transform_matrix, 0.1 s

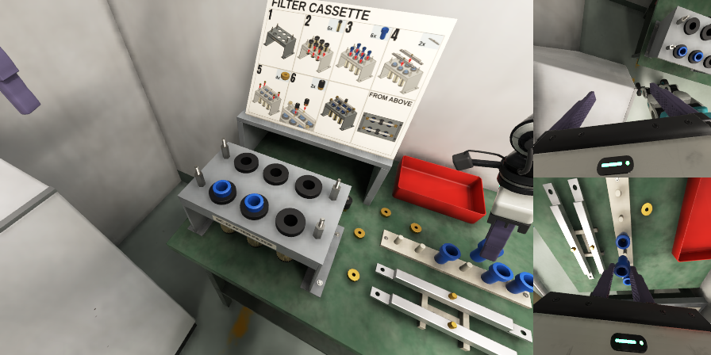R 386 -439 133, -20 -25 -95, 78 -63 0, 36. L 399 389 427, 0 0 -100, 0 -100 0, 128. Base. Head 3 49. Camera 147 4 593, 65 4 -76, 5 -100 0
right matrix: 0.600 0.775 -0.197 0.386 0.734 -0.632 -0.249 -0.439 -0.317 0.004 -0.948 0.133; gripper: 0.036
left matrix: 1.000 0.000 -0.001 0.399 0.000 -1.000 -0.001 0.389 -0.001 0.001 -1.000 0.427; gripper: 0.128
base: 0.000 0.000 0.000
head: 0.054 0.860

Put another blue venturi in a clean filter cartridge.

right matrix: 0.597 0.775 -0.205 0.387 0.734 -0.631 -0.251 -0.400 -0.324 -0.001 -0.946 0.168; gripper: 0.026
left matrix: 1.000 0.000 0.000 0.399 0.000 -1.000 -0.001 0.389 0.000 0.001 -1.000 0.428
head: 0.057 0.861
